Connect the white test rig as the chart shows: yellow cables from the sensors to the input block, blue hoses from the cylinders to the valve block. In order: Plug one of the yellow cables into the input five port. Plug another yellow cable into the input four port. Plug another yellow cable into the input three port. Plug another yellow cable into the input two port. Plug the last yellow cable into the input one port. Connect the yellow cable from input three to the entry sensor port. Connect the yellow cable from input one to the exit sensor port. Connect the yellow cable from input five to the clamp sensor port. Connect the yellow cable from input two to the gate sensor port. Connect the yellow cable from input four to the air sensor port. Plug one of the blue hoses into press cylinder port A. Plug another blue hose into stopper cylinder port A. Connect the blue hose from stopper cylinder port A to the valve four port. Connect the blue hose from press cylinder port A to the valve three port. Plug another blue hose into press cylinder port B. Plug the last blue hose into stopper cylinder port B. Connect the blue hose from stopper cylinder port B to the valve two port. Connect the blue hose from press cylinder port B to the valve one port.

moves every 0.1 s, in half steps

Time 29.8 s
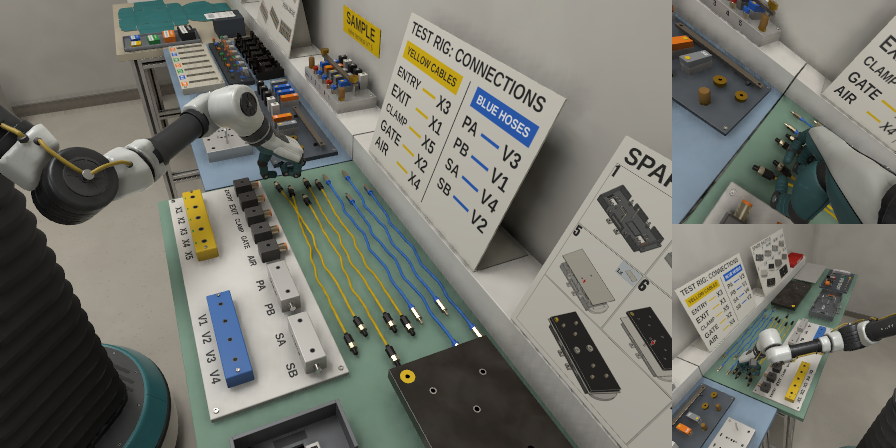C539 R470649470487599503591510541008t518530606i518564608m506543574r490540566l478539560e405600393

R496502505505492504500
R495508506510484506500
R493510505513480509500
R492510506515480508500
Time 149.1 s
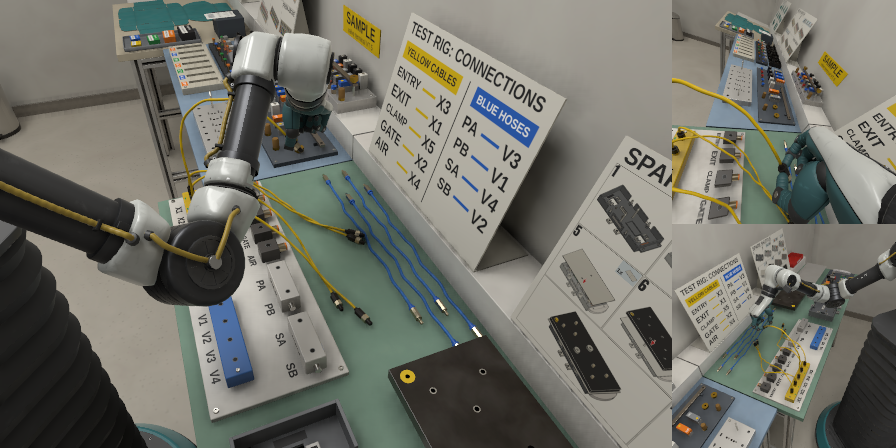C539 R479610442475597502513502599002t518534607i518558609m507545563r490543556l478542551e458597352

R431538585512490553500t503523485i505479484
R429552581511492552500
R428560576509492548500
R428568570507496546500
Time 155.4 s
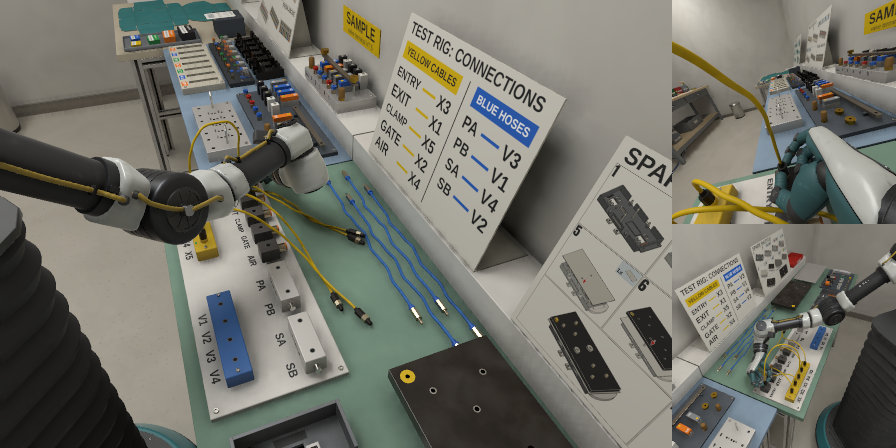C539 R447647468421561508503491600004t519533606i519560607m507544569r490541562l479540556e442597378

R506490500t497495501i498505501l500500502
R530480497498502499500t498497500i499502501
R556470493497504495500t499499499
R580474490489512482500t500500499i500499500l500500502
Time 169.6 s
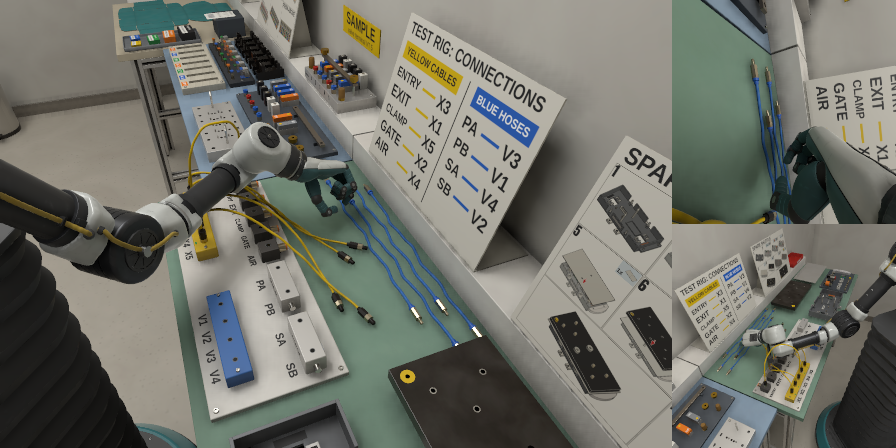C539 R505649442549580465565494576009t518530606i518564608m506544574r490540566l479539560e426609371

hold
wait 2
R507476501505504507500
R520458499507506517500
R537464473504498522500
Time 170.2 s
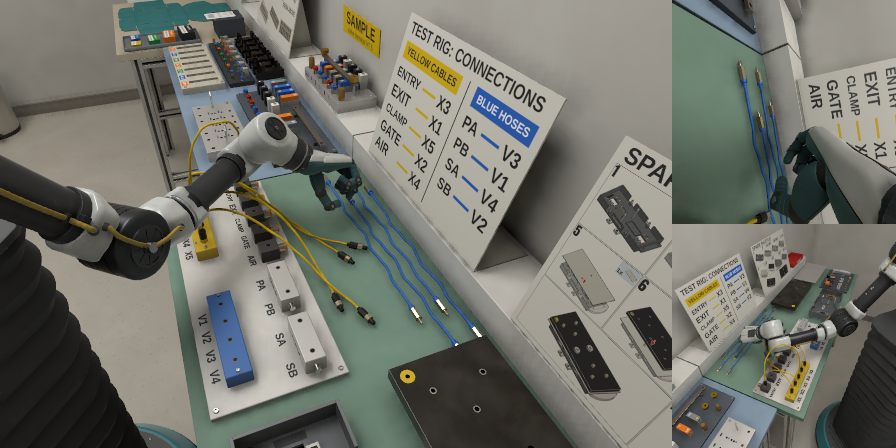C539 R507645442542584467567496574009t518530606i518564608m506544574r490540566l479539560e428608372

R546492442502486523500
R540516421505470515500
R526520422510458506500
R515514434504456493500
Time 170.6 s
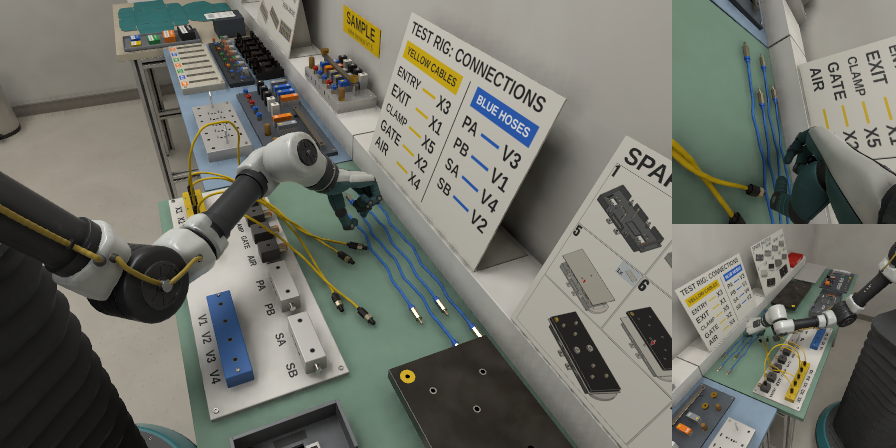C539 R514648428541589478550498587009t518530606i518564608m506544574r490540566l479539560e438610355

R515502449496460483500
R513500467489470479500
R510502477487478481500
R506502484491484486500
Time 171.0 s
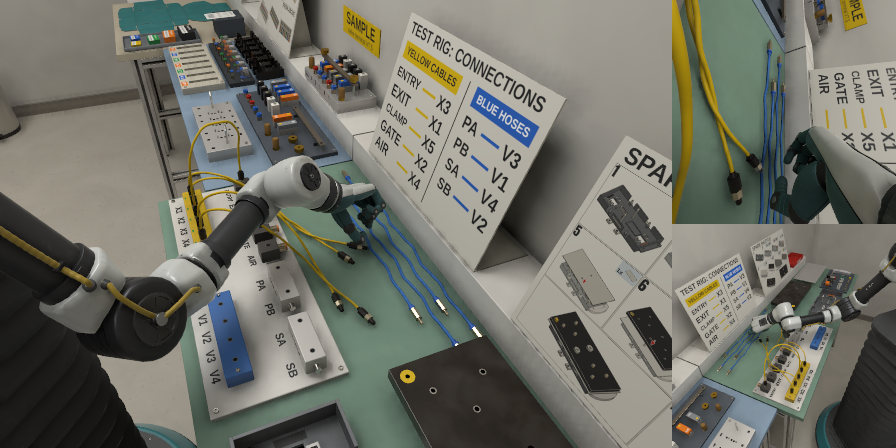C539 R517649422556581482532499595009t518530606i518564608m506544574r490540566l479539560e440611342

R505500488494490489500
hold
hold
hold
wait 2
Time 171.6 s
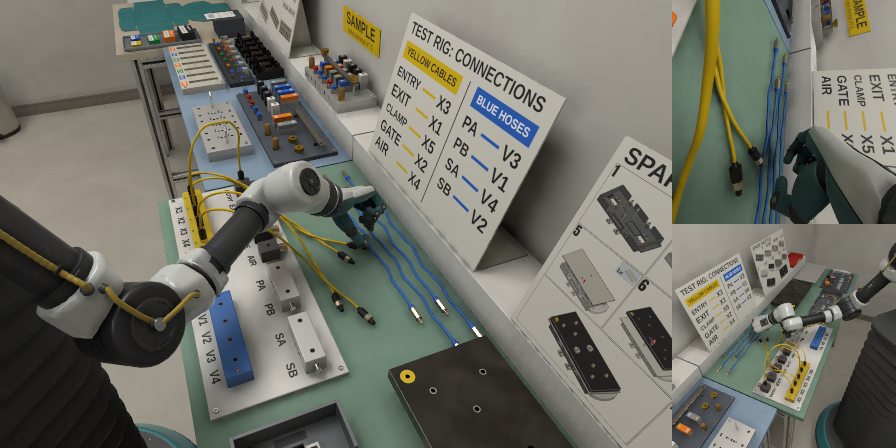C539 R518649421559579482529500596009t518530606i518564608m506544574r490540566l479539560e440611340

hold
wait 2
R492502503500486500500
R485506505499472502500
R482510505500464503500
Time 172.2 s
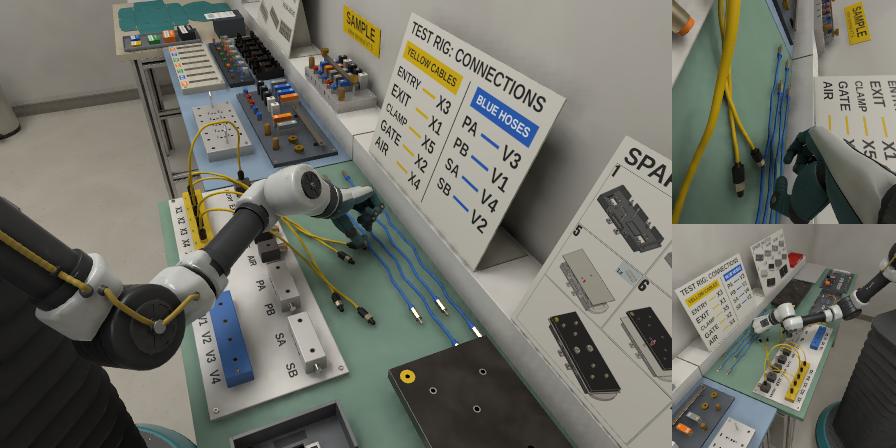C539 R517650422560579487521500598009t518530606i518564608m506544574r490540566l479539560e441611338

R481508507500464503500
R482510505500464503500
R481508507500464503500
R482510505500464503500
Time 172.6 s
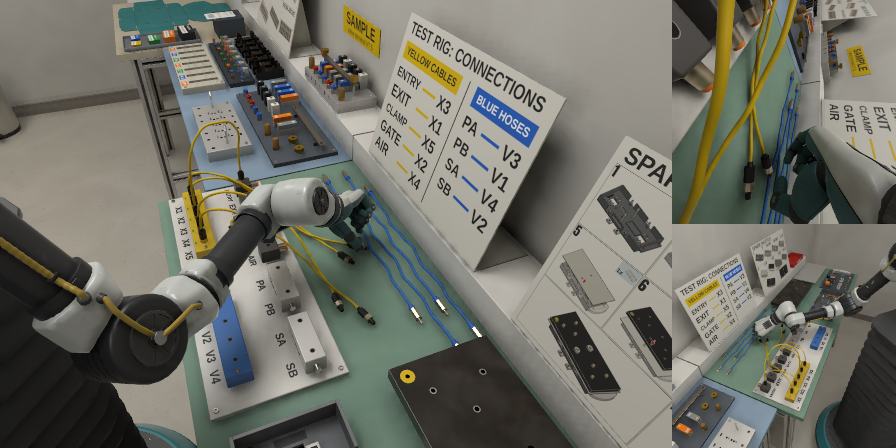C539 R514652423560580502497501600009t518530606i518564608m506544574r490540566l479539560e443609333

R482510505500466503500
R487518502500478503500
R493522502500490503500
R497524500
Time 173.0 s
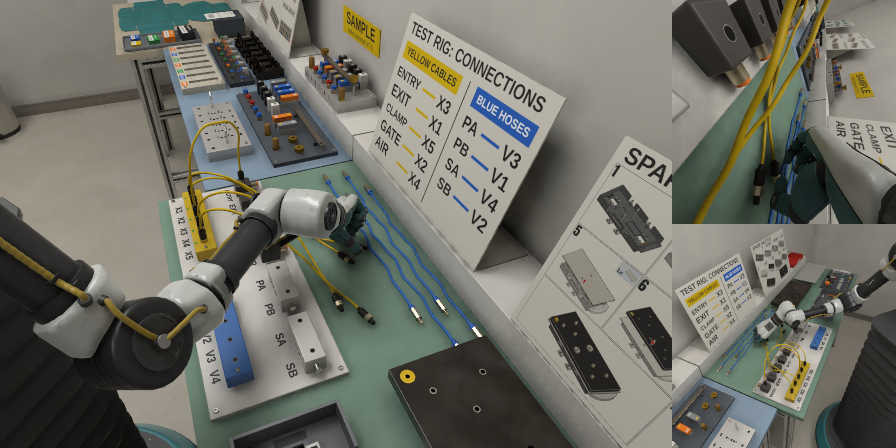C539 R512656424558581511481500598009t518530606i518564608m506544574r490540566l479539560e445608331

R499518502500502500500
R499510502500514500500
R497502500500528500500
R497498500500536500500
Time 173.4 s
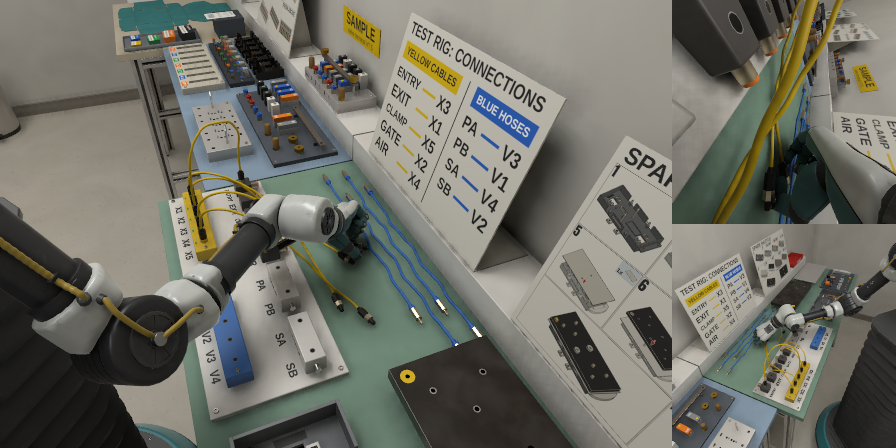C539 R512659424558581506489500599009t518530606i518564608m506544574r490540566l479539560e442610333

R497498500500540500500
R499498502500542500500
R497498500498540499500
R499498502500530497500
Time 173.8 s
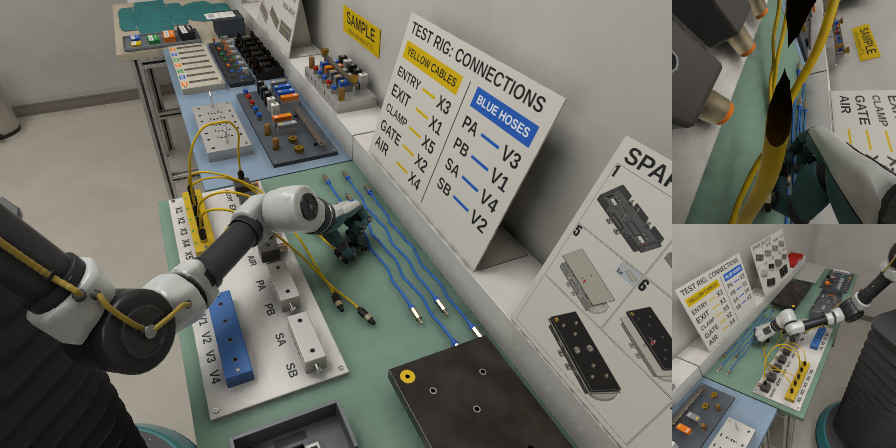C539 R512659424557581490516500599009t518530606i518564608m506544574r490540566l479539560e437613339

R497498500500518497500
R498500499500504500500
R498500499500496500500
hold
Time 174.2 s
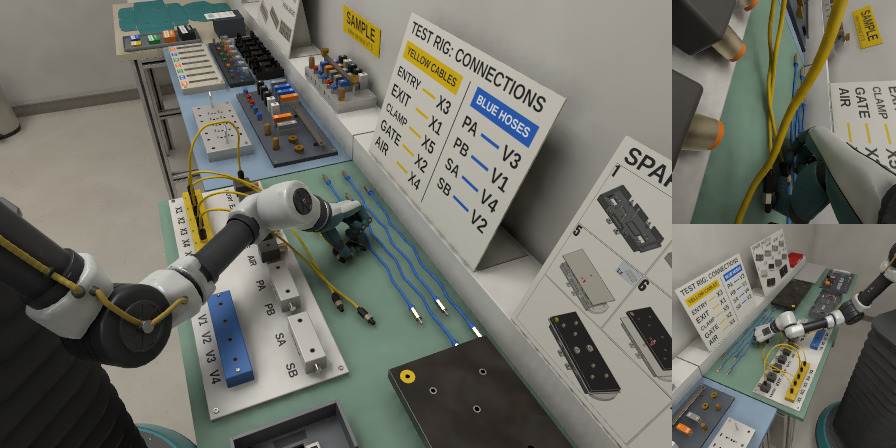C539 R512659424557581487522500598009t518530606i518564608m506544574r490540566l479539560e436613341

hold
hold
hold
R498500499500514500500t500505500i500495500
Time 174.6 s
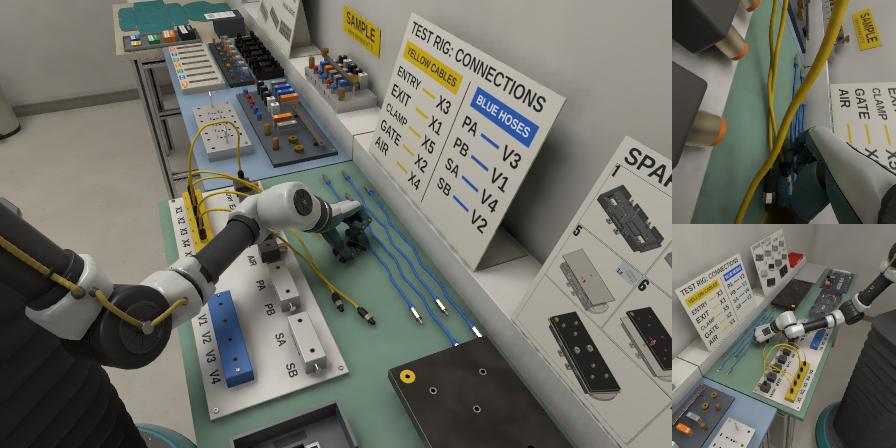C539 R512659424557581488521500598009t518530606i518564608m506544574r490540566l479539560e436613341

R498500499500528500500
R497498500500524500500
Rt500499500i500499500
Rt501506496i501493496m500500499r500500499l500500499
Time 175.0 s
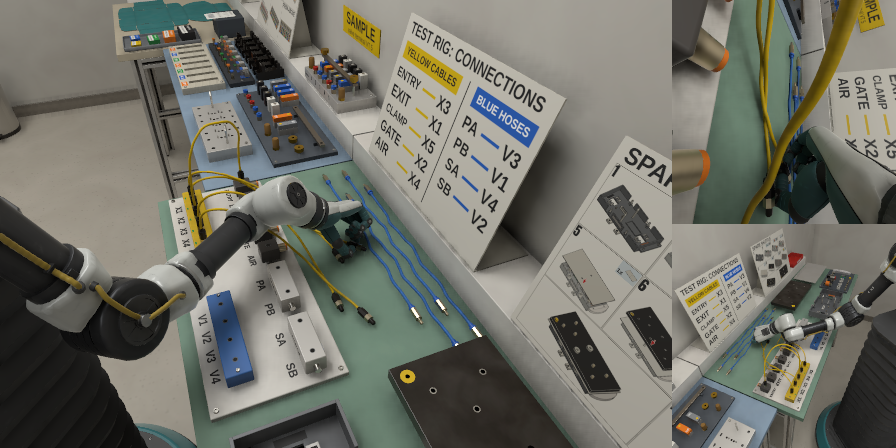C539 R512659424555581481534500594004t517533607i518560608m506544574r490540566l479539560e434614344

Rt502514492i503485491m500500497r500500497l500500497
R498498499498500499500t503520488i504481488m500500497l501500497
Rt502516491i502485491m500500497r500500497
R497494500t502517490i502484491m500500497r500500497l501501498
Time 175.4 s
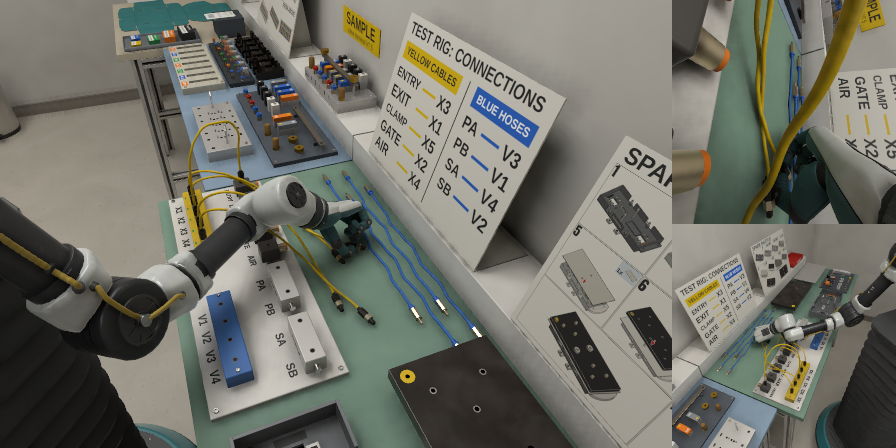C539 R512659423555581480534500594002t518534606i520558607m506544571r490540563l479539557e434614344

R497486500t502519488i502482489m500500497l501500498
R497476500t503521487i502480488m500500497r500500497l500500498
R500466500500500500500t503517489i503483490m500500497l500500498
R500464500t503513492i502487492m500500497r500501497l500500498
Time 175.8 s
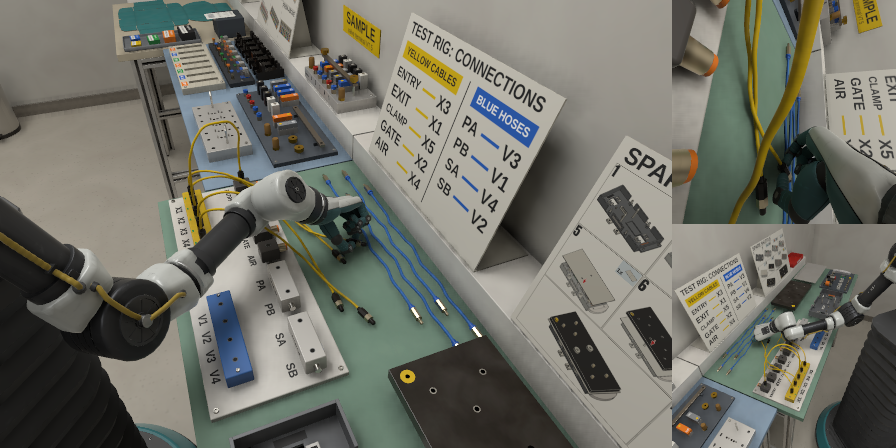C539 R512656423555581480534500594002t517534607i519558608m506544567r490540560l479540554e434613344

R498464499t502510494i502491495m500500497l500501498
R497472500i502491495m500500497r500501497l500501498
R497480500m500501498l500501498
hold
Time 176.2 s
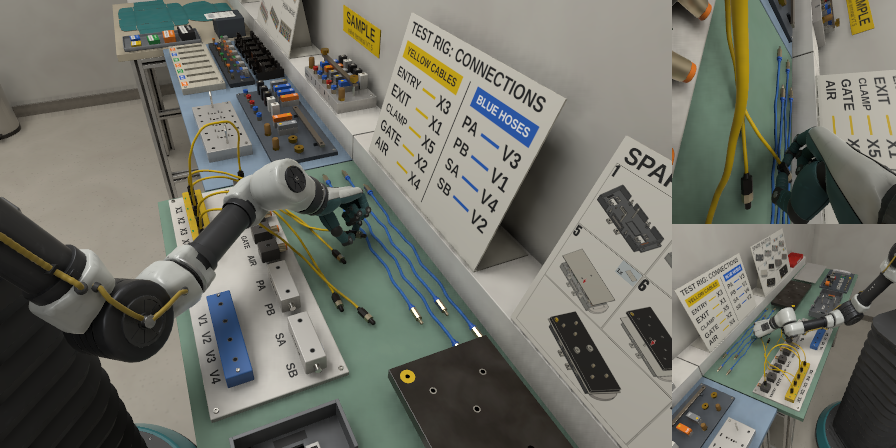C539 R512651423555581480534500594002t518534606i519558608m506544563r490541557l478541552e435613343

Rr499502499l500501499
hold
hold
R491470513505502512500
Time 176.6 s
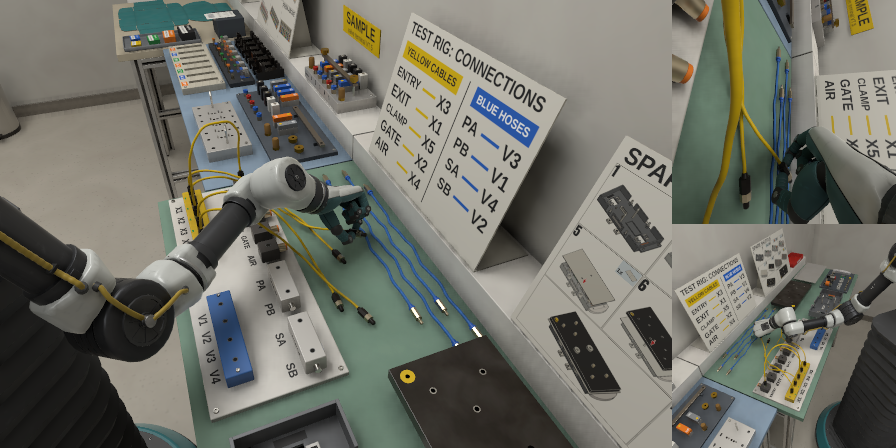C539 R512650423555581480534500594002t518534606i519558608m506545563r490543556l478542551e436613343

R483444528510504528500
R474416541514502539500t501511494
R463410545513496546500t501513492i502488493
R454402550512488553500t501511494i502490495
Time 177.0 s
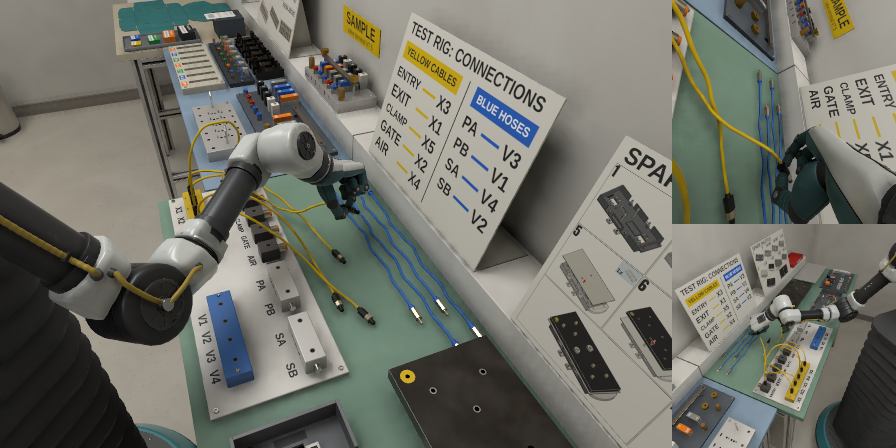C539 R507638430535592486535501594002t518534606i519558608m506545563r490543556l478542551e442609347

R444404552509480556500t501513492i501488493
R434416551510474559500t502515491i501486491
R424432550508472563500t502517490i502484490
R415460548507472565500t503519488i504483489
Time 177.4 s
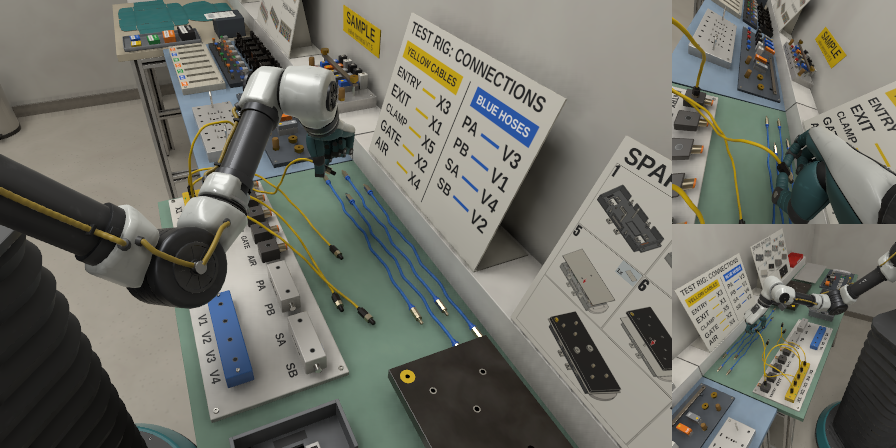C539 R494623441500600495518505598002t518534606i519558608m506545563r490543556l478542551e453601355

R409486546507472565500t503521486i504481487
R403512540507476565500
R399530536509478566500t502523485i504480486
R396546534507482565500
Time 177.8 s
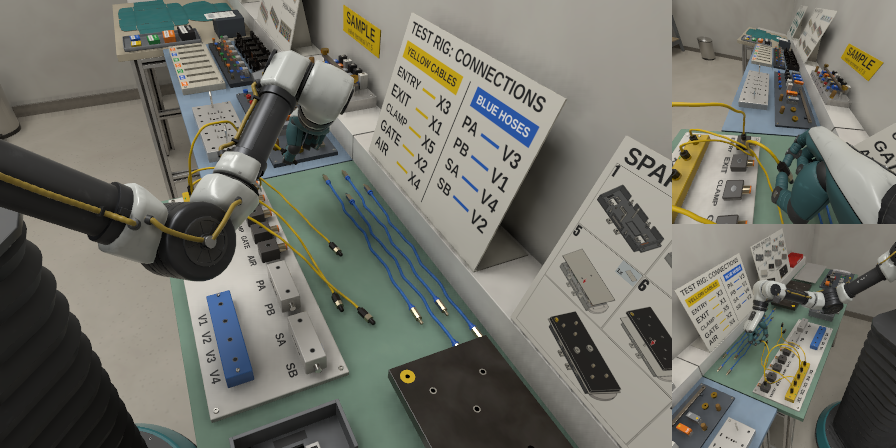C539 R474624449459591496499504600001t519535606i519558608m506545563r490543556l478542551e453598362

R400552529507488562500
R407554525505494555500
R419552520505496546500
R441548512503498530500t502521486i503481487
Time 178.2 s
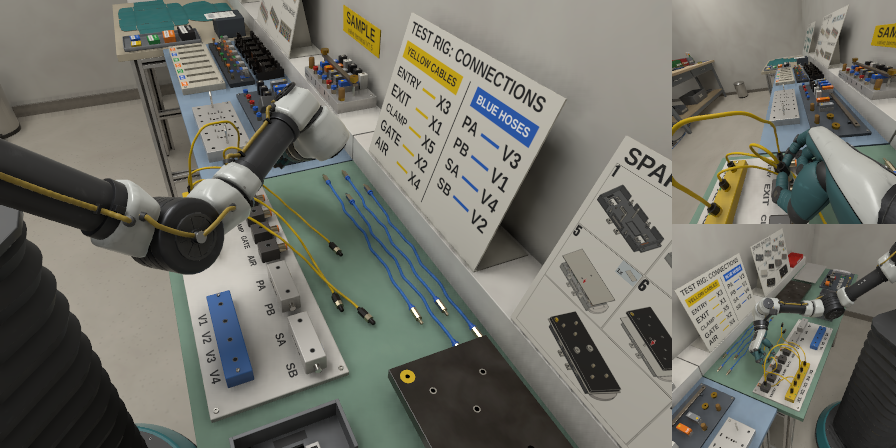C539 R455633454429570495492499600001t518535606i519558608m506545563r490543556l478542551e448600366

R466544505501500517500t502517489i503484490
R486536501t502520488i503482489
R493526499t502516491i503485492m500501499r500501499
R497514500t500512494i502488494
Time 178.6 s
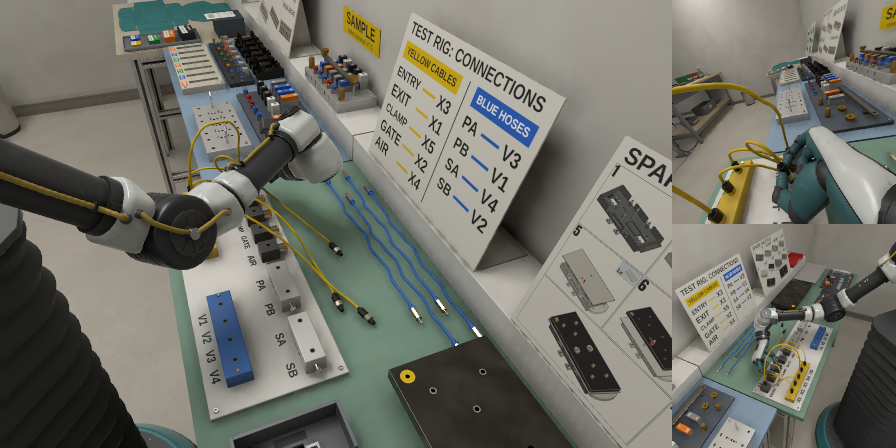C539 R451641455424564495492498600002t518535606i518558608m506545562r490543556l478542551e446600369

hold
R498498499t501512494
hold
hold
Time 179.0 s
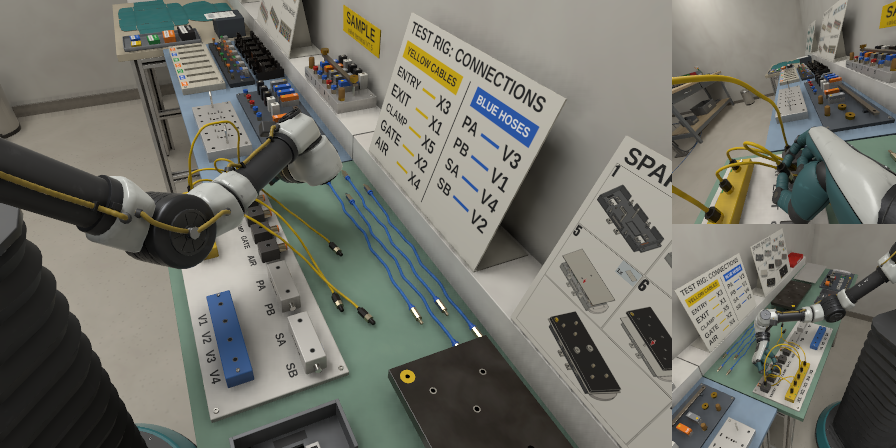C539 R451642455424564495492498600002t518534607i518558608m506546562r490544555l478542551e445600369

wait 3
R497496497
hold
hold
R498496499
hold
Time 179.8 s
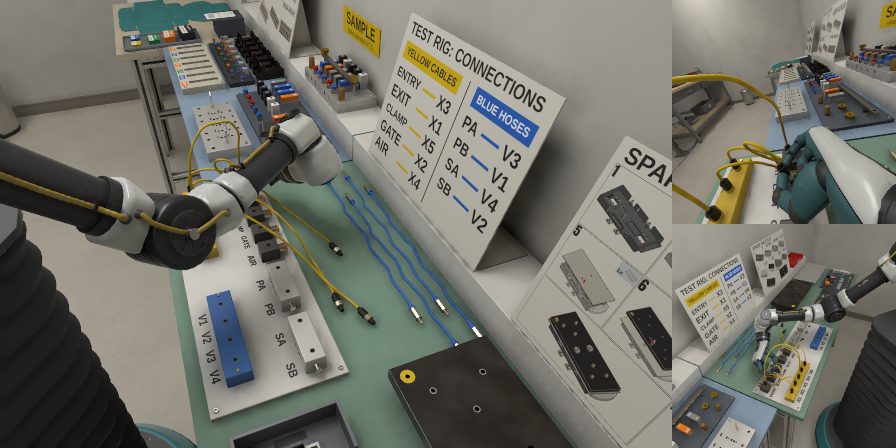C539 R451642455424565495492498600002t518534607i518558608m506546562r490544555l478542551e445600369

R498480499
R500452500501500498500
R513420501501500487500
R531398501500502473500
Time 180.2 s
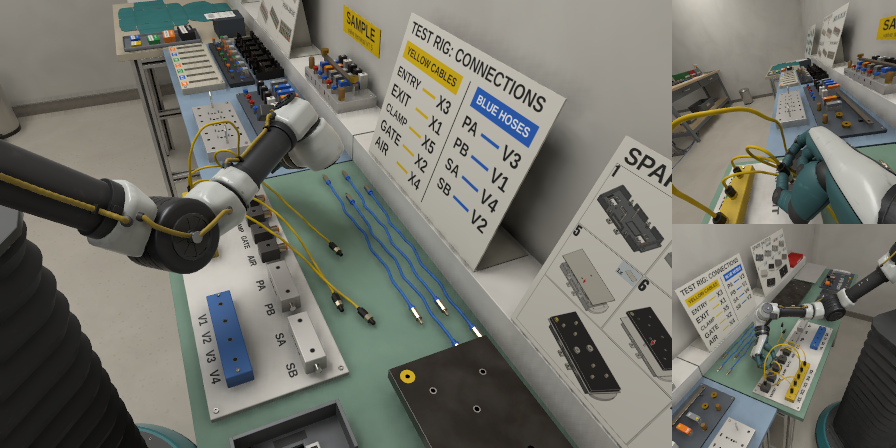C539 R453632455427568495492498600002t518534607i518558608m506546562r490544555l478542551e447600367

R546390495499504459500t502514492i503487492m500499501r500500501
R559388485497510449500t502516491i503485491
R566400467493516444500t502519489i504483489
R572418448488524441500t502521487i504481487
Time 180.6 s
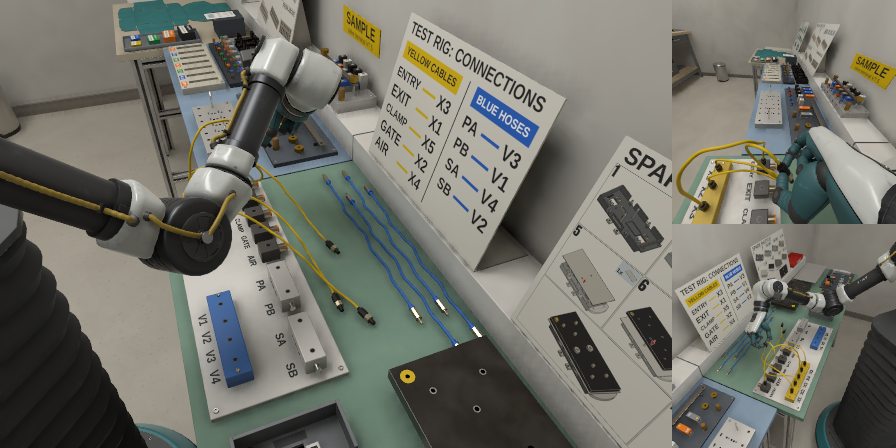C539 R466613451454589498500503600002t518534607i518558608m506545563r490543556l478542551e452598364

R575446430485528439500t503522485i505479485
R572476417483532440500t503523485
R572506409481534443500i505478484
R569532409479536448500
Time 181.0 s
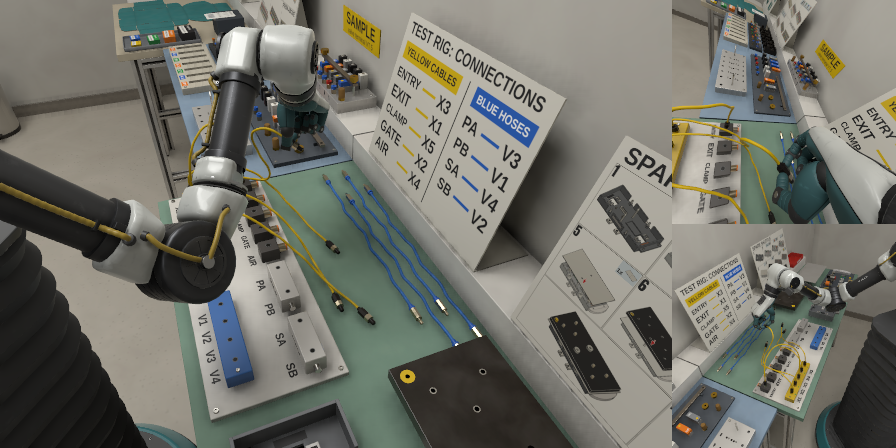C539 R483610435490599493525509596002t518534607i518557608m506545563r490543556l478542551e455599353

R567552415481534452500
R561570421484534454500
R558584428487530457500
R554596433487524460500
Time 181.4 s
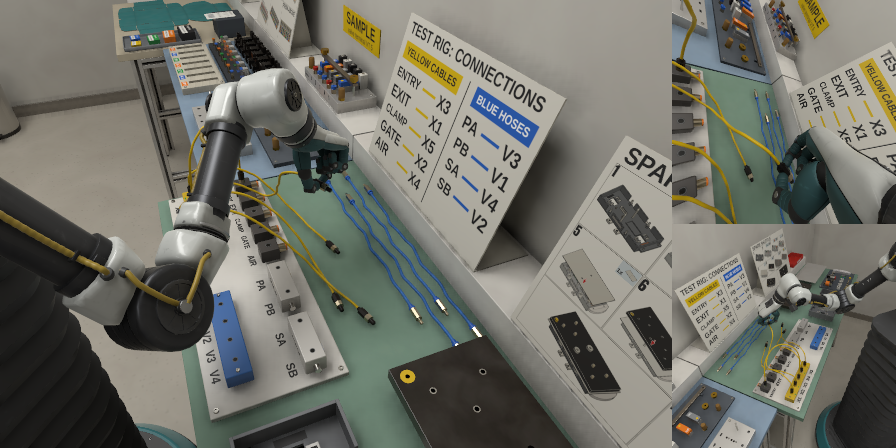C539 R496624420517597483548507588002t518534607i518557608m506545563r490543556l478542551e450605341

R548596439488518463500
R542594446488514465500
R533584457488508468500
R524574463488502471500
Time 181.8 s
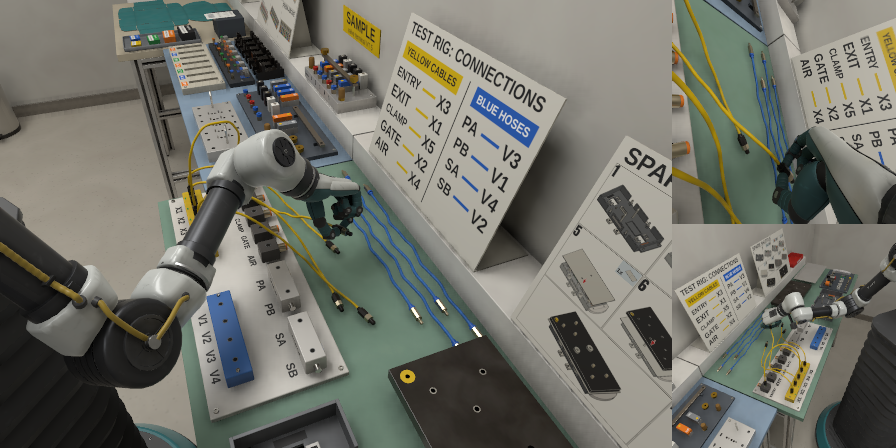C539 R505640410536590474556501583001t518534607i518557608m506545563r490543556l478542551e441611333

R517556472490500478500
R510540479492498485500
R505524488495498490500t502520488i504482488m500501499r500500499
Rt502515491i503486491r500500498l500501499
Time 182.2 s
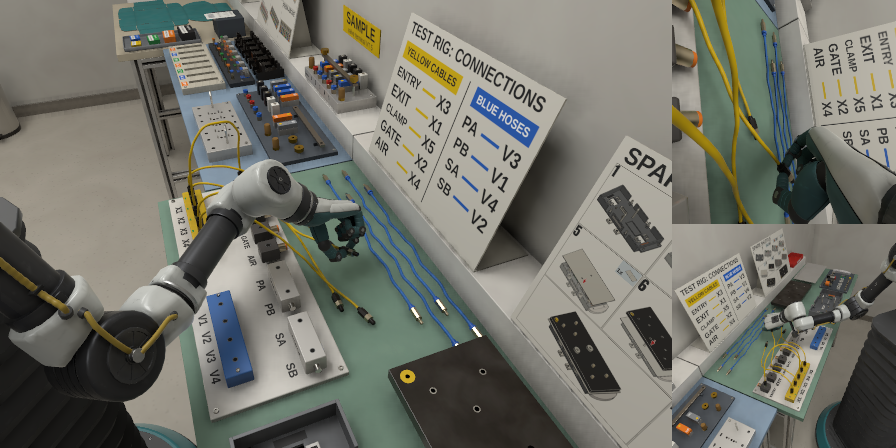C539 R507648407544585471555500583002t517534607i518557608m506545562r490543556l478542551e437613330

R498502499t501511494i502489494
Rr500500499
Rr500500501l501499501
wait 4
R499498502
hold
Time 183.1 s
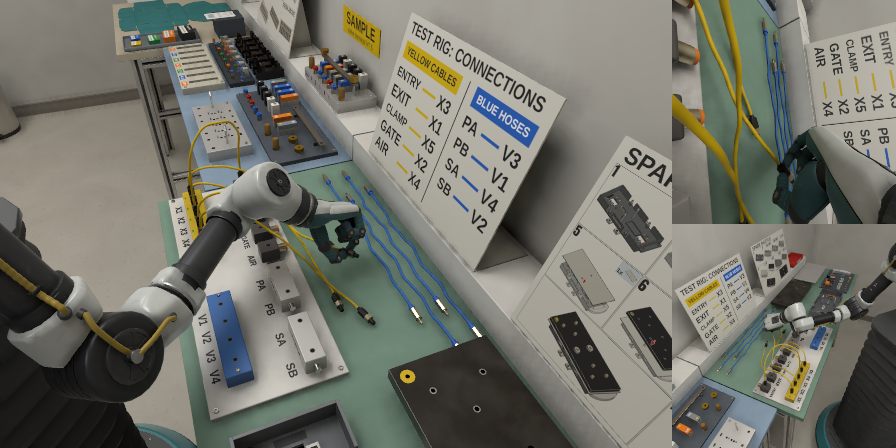C539 R507648406545585471555500583002t517534607i518557608m506546562r490543556l478542551e436613330

hold
R499496502
R499498502
R499512502
R497530500
R497542500
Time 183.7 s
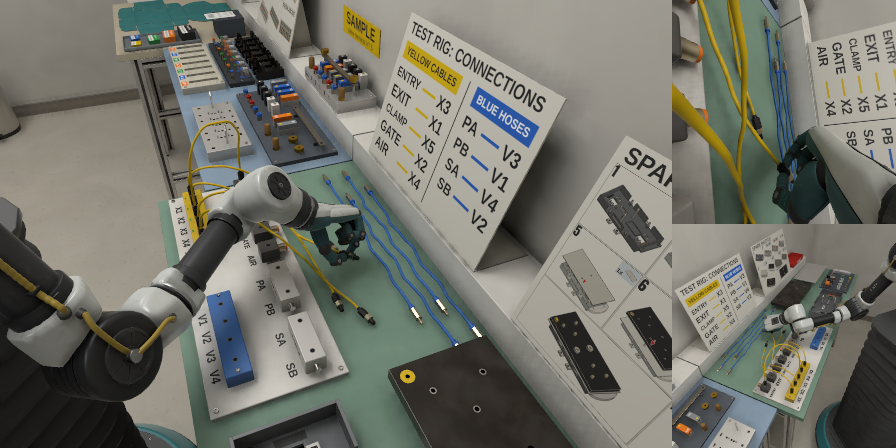C539 R508651407545585471555500583002t517534607i518557608m506546562r490543556l478542551e435613331

R497542500
R499532502
R499520502
R497508500
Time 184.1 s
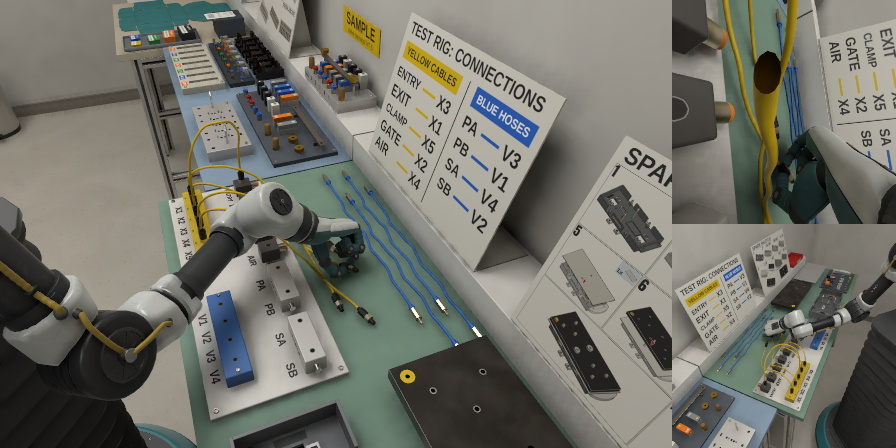C539 R508658407545585471555500583002t517534607i518557608m506546562r490543556l478542551e433614332

hold
R498498499
hold
hold
Rt501506497i501494497
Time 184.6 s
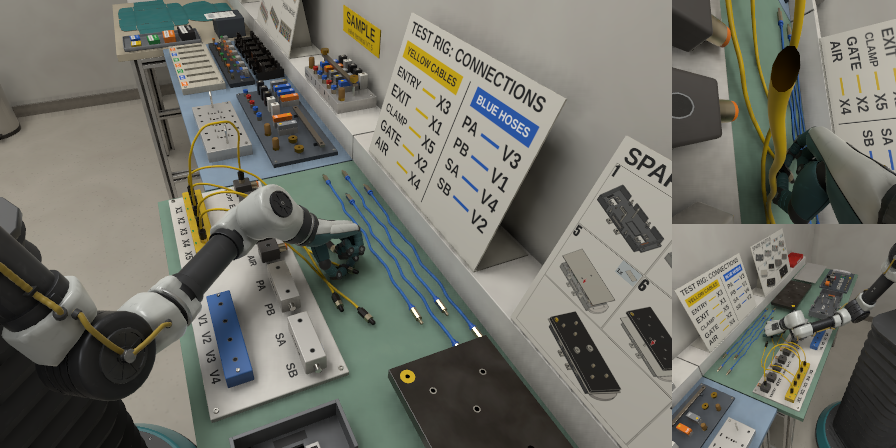C539 R508658407545585471555500583002t517534607i518557608m506546562r490543556l478542551e433614332

Rt500500501i500499500
Rt500498500i500502500
Rt500496500i500504500
Rt500495500i499507499m500499503r500499502l500499501
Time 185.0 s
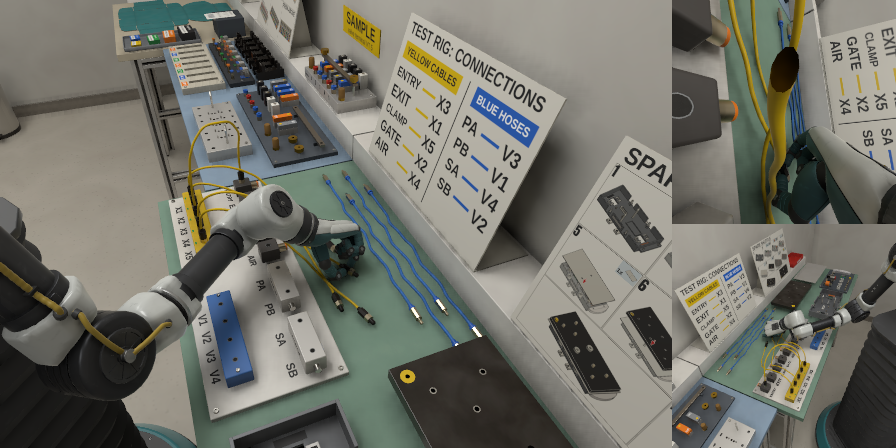C539 R508658407545585471555500583006t517531607i518560609m506546562r490543556l478542551e433614332

Rt500496499m500499506r500500504l501498505
Rt500500499i499503499r500499504l500499504
Rm500500506r500497504l501498504
R497494500t500502500i500499500m500500506r500497504l500499504
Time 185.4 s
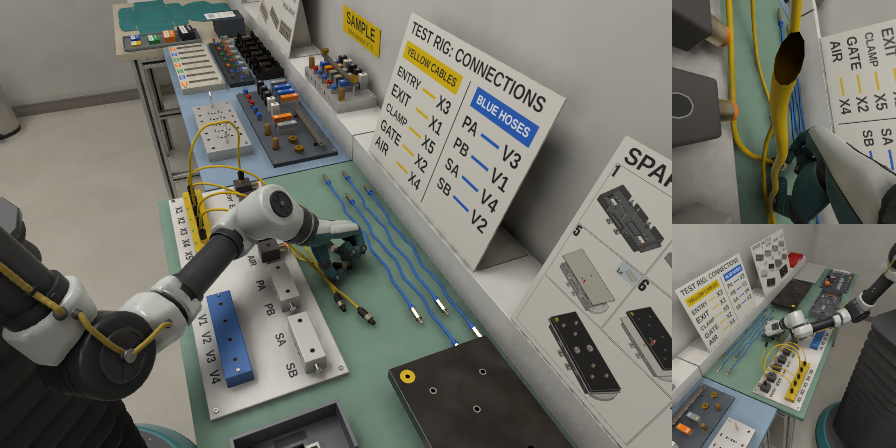C539 R508658407545585471555500583011t517529606i517565608m506544568r490542561l478540555e433614332

R497490500m500499505r500499504l501499504
R497476503500502503500m500500502r500501503
R499456504502504504500m500500502r500500502
R499448513502514513500r500500502
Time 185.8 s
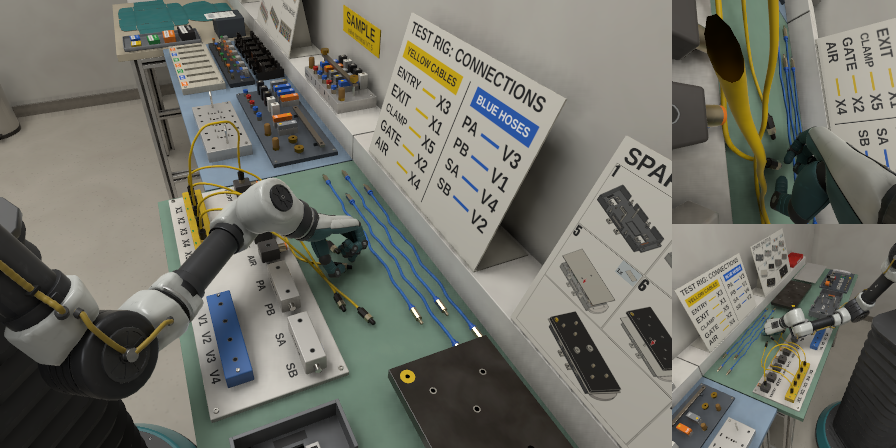C539 R507655407543585471556500583009t517530606i518564608m506544573r490541565l479539559e434614332

R497460521505528525500
R494468540502536525500
R487460560498534511500
R483458568494528492500
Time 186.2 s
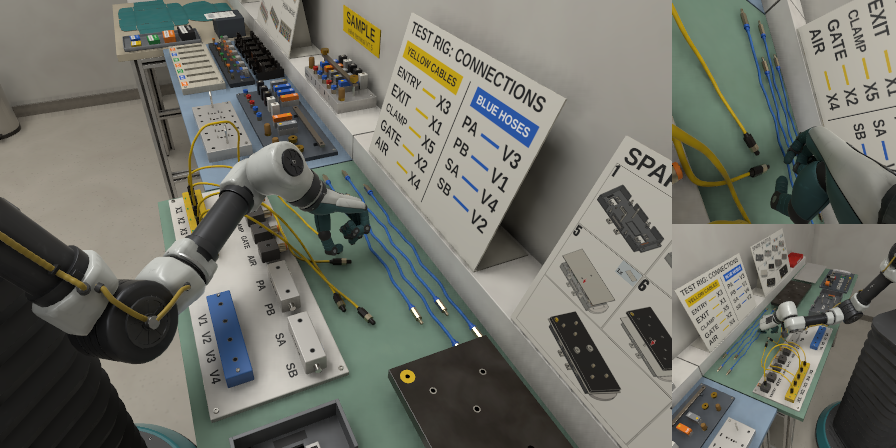C539 R506648413525590465571507570009t517530606i518564608m506544574r490540566l479539559e437612345

R481470561492522479500
R480494541487516475500
R479512527489510477500
R481522513489504482500
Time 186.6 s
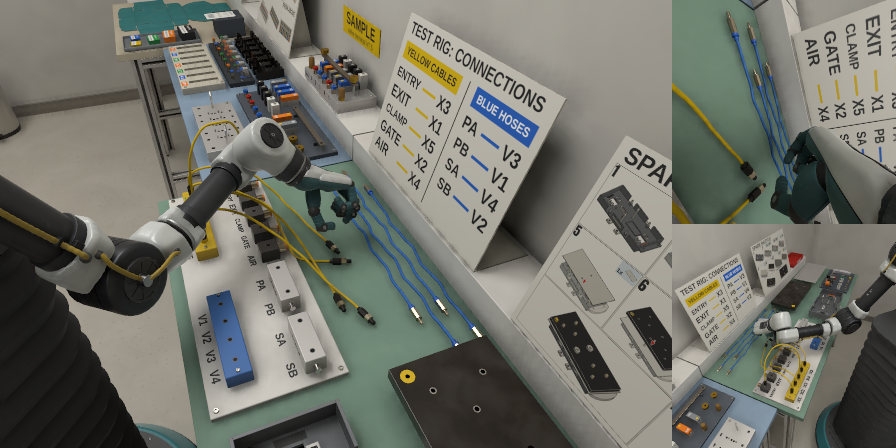C539 R503645423532584455580502561009t517530606i518564608m506544574r490540566l479539559e428612361

R483522504491500489500
R487516499494498495500
hold
hold
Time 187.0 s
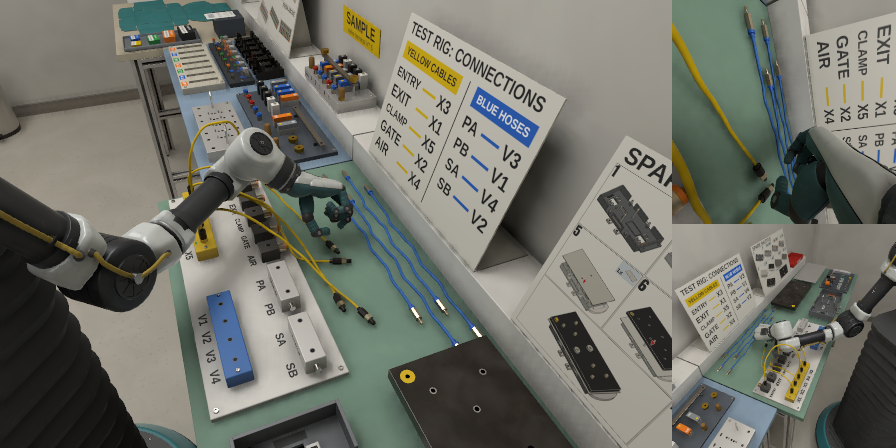C539 R501649423536580452579500561009t517530606i518564608m506544574r490540566l479539559e424613362

hold
hold
hold
hold
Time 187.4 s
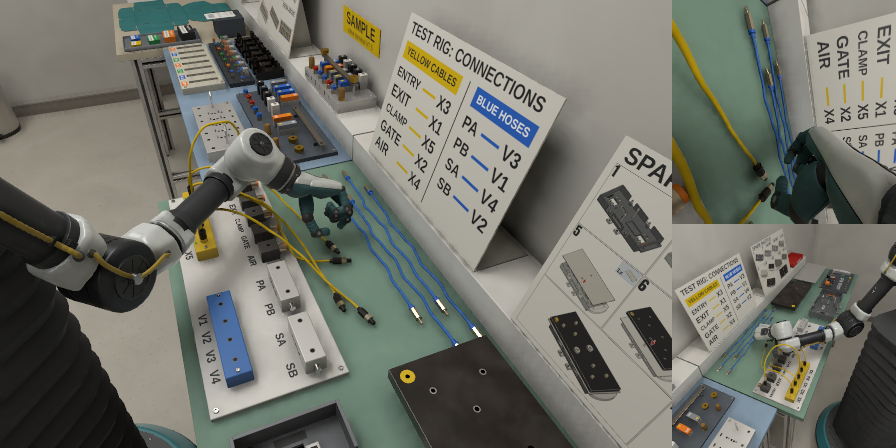C539 R501649423536580452579500561009t517530606i518564608m506544574r490540566l479539559e424613362

R497496497
hold
hold
R498496499
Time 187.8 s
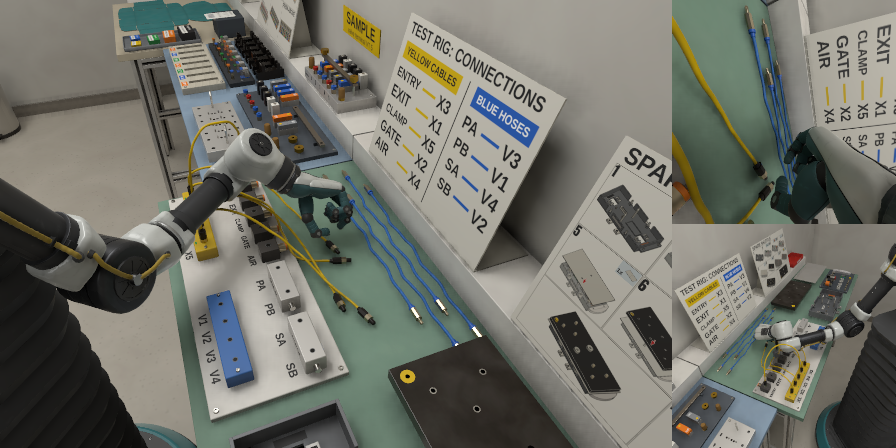C539 R501649423536580452579500561009t517530606i518564608m506544574r490540566l479539559e424613362

hold
R498498499
R494510498501502498500
R490526496503504500500
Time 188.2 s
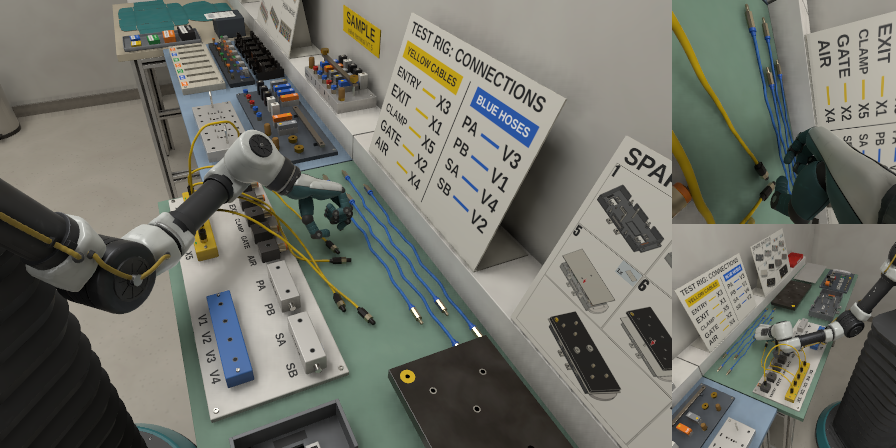C539 R501650423536580452580500560009t517530606i518564608m506544574r490540566l479539559e424613362

R490536496
R494534498
R496528499
R497522500
